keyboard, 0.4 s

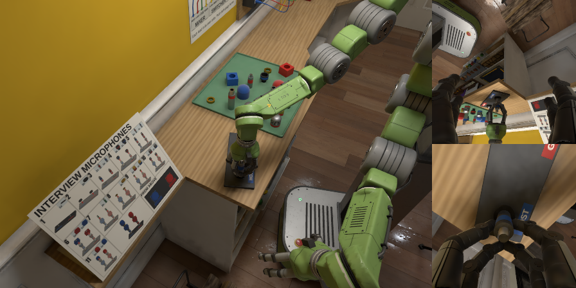R 96 877 637, -1 100 0, 98 1 20, 18, tips 18 -17 146, 18 18 146, -18 4 146, -18 -6 146. L 193 765 295, -18 87 47, -94 0 -35, 126, tips 18 74 147, 18 -74 147, -18 -74 147, -18 74 147. Base. Camera 946, 0 76 65, 100 0 0

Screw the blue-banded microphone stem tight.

R> a5 s1 e17 x15 index -1 -1 1
